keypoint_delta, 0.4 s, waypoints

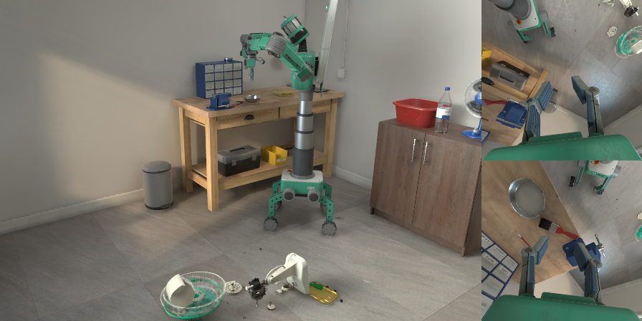R 42 407 3377, 0 100 1, -15 1 -99, 45. L 69 417 2827, 0 100 0, -16 0 -99, 36. Base. Camera 1594, 0 33 94, 100 0 0

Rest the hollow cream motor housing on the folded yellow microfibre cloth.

R500500503500502497500500497 L500500502500499499500500499 B494516528
